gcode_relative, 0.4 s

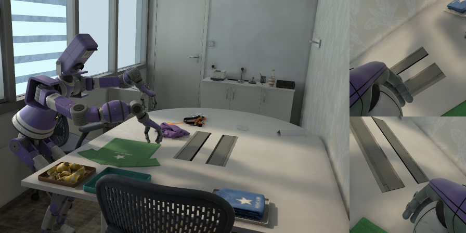R 709 -124 140, 0 0 -100, 86 52 0, 30, tips 15 26 123, 21 69 125, 4 72 125, -12 74 122. L 595 124 266, 0 0 -100, -100 0 0, 30, tips 15 -26 123, 21 -70 125, 4 -72 125, -12 -73 122. Base. Camera 1245 -1916 782, -22 94 -26, 97 24 6

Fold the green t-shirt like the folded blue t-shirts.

T1 G91 G1 X3.5 Y1.5 Z-26.4 A0.0 B0.0 C0.0 S36.5
T2 G91 G1 X16.6 Y20.5 Z-74.9 A0.0 B0.0 C0.0 S36.2
T2 M100 (middle) 0.0 -0.6 -1.0
